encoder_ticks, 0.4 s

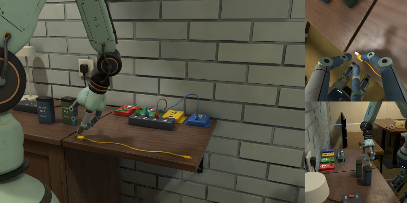R joints 16 20 130 53 38 32, 338 12 846, 5 46 -89, -9 -88 -46, 25, tips 0 -20 147, 18 10 146, -18 10 147. Torso joints 229. Base. Camera -418 -411 1159, 94 22 -26, 23 -97 1
2232,2275,3529,2654,2485,2412,25,0,-20,147,18,10,146,-18,10,147,229,0,0,2048

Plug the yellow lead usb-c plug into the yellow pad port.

2233,2277,3533,2662,2483,2420,25,0,-20,147,17,10,146,-17,10,147,229,0,0,2048
